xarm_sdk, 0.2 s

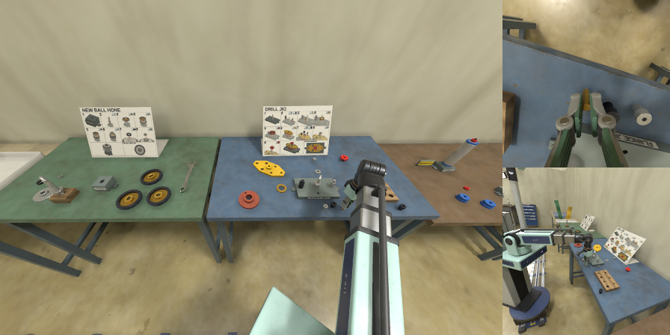R 617 92 48, 0 0 -100, -82 58 0, 8. Base. Camera 22 216 716, 58 40 -71, 56 -83 0
arm.set_servo_cartesian([616.6, 92.2, 47.7, -179.9, -0.2, -125.3])
arm.set_gripper_position(75)
base.move(0.0, 0.0, 0.0)

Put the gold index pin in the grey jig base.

arm.set_servo_cartesian([618.6, 94.7, 74.7, -179.9, -0.2, -126.8])
arm.set_gripper_position(39)
